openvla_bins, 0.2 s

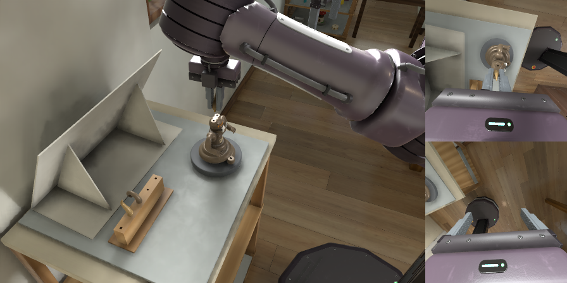R 309 -337 977, 1 72 70, 67 -52 53, 110. L 6 -93 860, 1 72 69, 94 23 -25, 12. Base. Camera 731, -1 -72 -70

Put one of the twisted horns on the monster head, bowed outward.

128 128 128 128 128 128 255 133 128 133 129 134 135 15 128 128 128
